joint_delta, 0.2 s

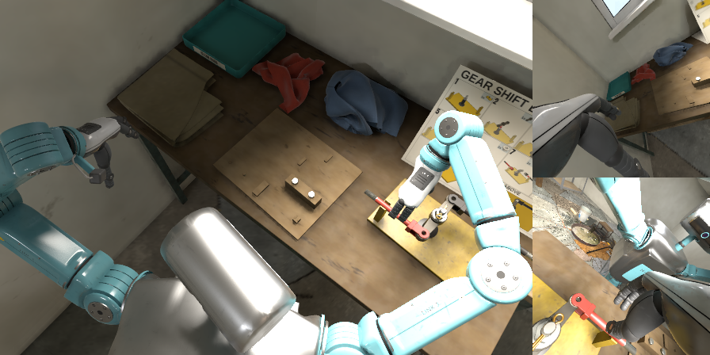R joints 144 51 -117 79 144 -115 -116, 477 -329 980, 1 0 -100, -86 51 0, 31, tips 15 24 124, 24 70 126, 6 70 125. L joints 164 61 -76 114 112 -113 58, 377 277 1159, 0 0 -100, -100 0 0, 96, tips 15 12 123, 21 -106 124, 4 -106 125. Torso joints 127. Base. Camera 76 -144 1830, 43 16 -89, 24 -97 -5

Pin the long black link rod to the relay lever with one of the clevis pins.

R508497489497506501494499t500500500i500500499m500500500 L500499500498499500499500 B500500500
